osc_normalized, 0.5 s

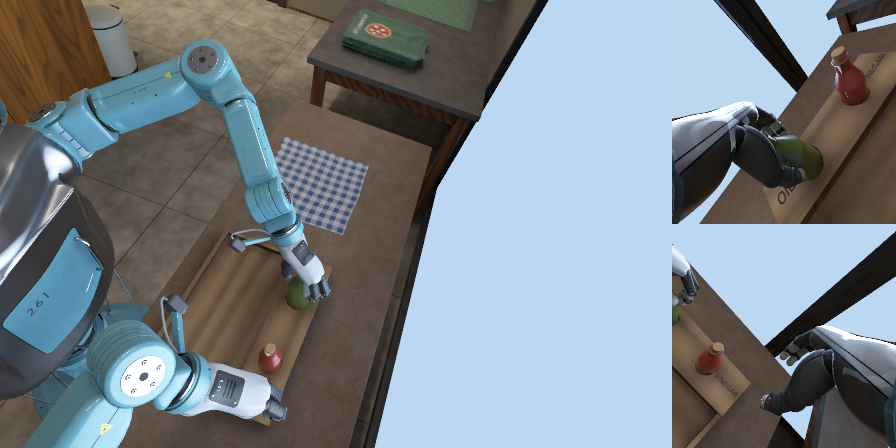R 560 -130 212, 0 0 -100, 100 0 0, 62, tips 15 8 125, 21 85 125, 4 86 125. L 597 118 102, 0 0 -100, -90 43 0, 48, tips 15 -13 124, 21 -76 125, 4 -76 126. Base. Camera 618 -215 827, 2 58 -82, 97 18 15

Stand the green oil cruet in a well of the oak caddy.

[0.000, 0.000, 0.000, 0.000, 0.000, 0.000, -0.30, 0.000, 0.000, 0.000, 0.000, 0.000, 0.000, 0.000, 0.000, 0.000, 0.001, -0.003, -0.027, 0.000, 0.000, 0.000, 0.30, 0.008, -0.001, 0.005, 0.000, 0.000, 0.000, 0.000, 0.000, 0.000, 0.000, 0.000, 0.000]
